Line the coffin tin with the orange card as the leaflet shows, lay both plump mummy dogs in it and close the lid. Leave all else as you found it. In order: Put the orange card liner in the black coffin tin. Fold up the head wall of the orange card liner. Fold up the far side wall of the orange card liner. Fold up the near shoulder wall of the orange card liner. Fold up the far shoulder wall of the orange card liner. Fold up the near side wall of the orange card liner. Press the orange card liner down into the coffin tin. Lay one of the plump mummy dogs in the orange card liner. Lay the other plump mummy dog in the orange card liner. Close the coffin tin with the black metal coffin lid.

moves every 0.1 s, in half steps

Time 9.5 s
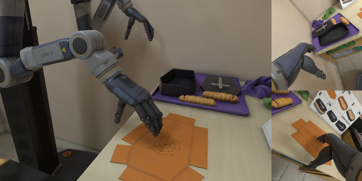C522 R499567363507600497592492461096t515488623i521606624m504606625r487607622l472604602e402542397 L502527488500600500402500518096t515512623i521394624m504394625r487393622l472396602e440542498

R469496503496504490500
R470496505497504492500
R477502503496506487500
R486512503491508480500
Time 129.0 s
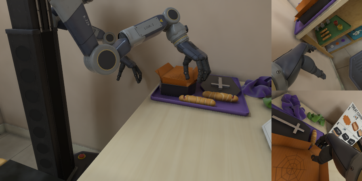C522 R555555427503600498582496443038t515521624i521573625m504573625r488574621l473575610e472533400 L490584501500600500404500527096t515512623i521394624m504394625r487393622l472396602e393508504

R499476499
R497474497
R497474497
R497476500
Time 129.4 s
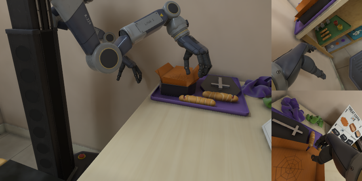C522 R555550426503600498582496443038t515521624i521573625m504573625r488574621l473575610e474532400 L490584501500600500404500527096t515512623i521394624m504394625r487393622l472396602e393508504

R499476501
R499474501
R487478510499498496500
R469484529493496487500
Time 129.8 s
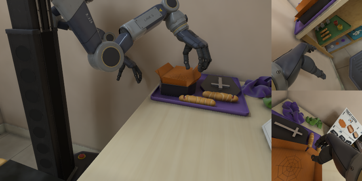C522 R554545428506600497583493444038t515521624i521573625m504573625r488574621l473575610e475532401 L490584501500600500404500527096t515512623i521394624m504394625r487393622l472396602e393508504

R455490540488498483500
R451490544487498482500e479512502
R451492544488496480500
R452492543488496480500
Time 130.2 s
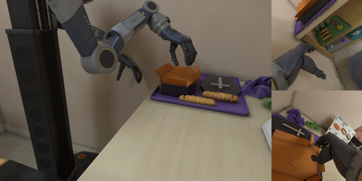C522 R544543438520597488582476447038t515521624i521573625m504573625r488574621l473575610e470534402 L490584501500600500404500527096t515512623i521394624m504394625r487393622l472396602e393508504

R455492543488496480500
R455494546487496482500
R465494536491498486500
R482496516496500493500
